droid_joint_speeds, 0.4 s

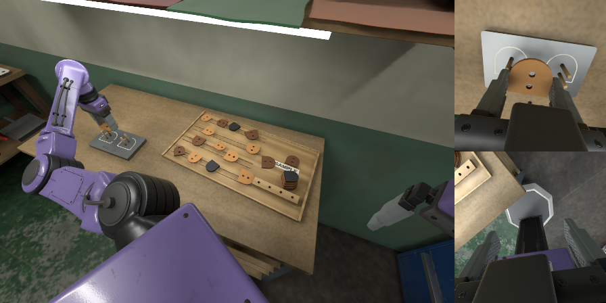R joints 168 25 54 114 5 -96 88, 326 -66 328, 0 0 -100, 0 -100 0, 94. L joints 120 128 89 72 -65 -134 16, 84 785 95, 1 0 -100, 43 -90 1, 59. Torso joints 707. Base. Head 50 51. Camera 99 59 597, 41 48 -78, 77 -64 0

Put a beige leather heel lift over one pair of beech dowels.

[0.00, 0.00, 0.00, 0.00, 0.00, 0.00, 0.00, 0.00, 0.04, -0.06, -0.03, -0.24, -0.19, 0.16, -0.20, 0.48, 0.000, 0.000, 0.000, 0.000, 0.00, 0.00]
